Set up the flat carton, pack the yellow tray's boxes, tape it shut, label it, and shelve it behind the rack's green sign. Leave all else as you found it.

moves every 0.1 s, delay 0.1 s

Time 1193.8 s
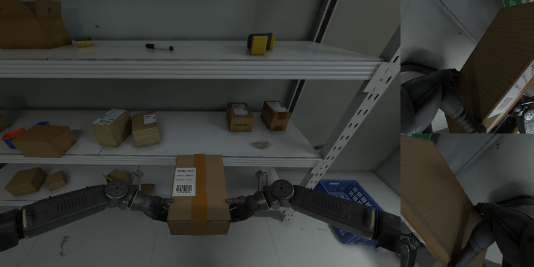C536 R521630320403488479484597518081t512483600i517601596m503596603r489594600l475589585e614583272 L482629320597488481484403482080t512515600i517397594m503401600r489403599l476406581e389581271 E500537

R496475498e496477503 L503476499e503476502
R496479499e496481503 L504479499e503481502
R497484499e497486503 L504484499e503486502
R496489499 L504488499
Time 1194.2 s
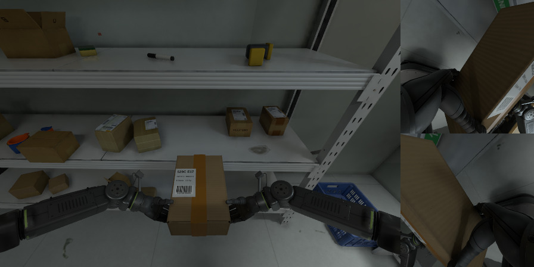C536 R521631320403488479484597518081t512483600i517601596m503596603r489594600l475589585e614584272 L482631320597488480484403482080t512515600i517397594m503401600r489403599l476406581e389583271 E500537

hold
R496495499i500497501r501492502l501499500
hold
hold
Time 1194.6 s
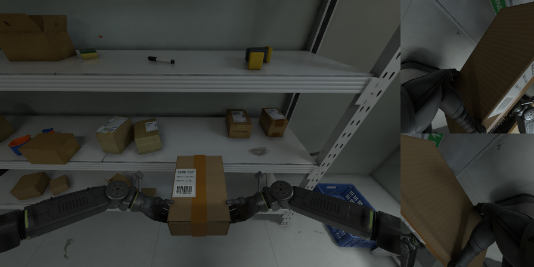C536 R521631320403488479484597518081t512483600i517600596m503596603r489594600l476588585e614585272 L482631320597488481484403482080t512515600i517397594m503401600r489403599l476406581e389583271 E500537

Rr501491503 B501500500
B508500500
B519501500
Rr501492502l499500500 B532502500
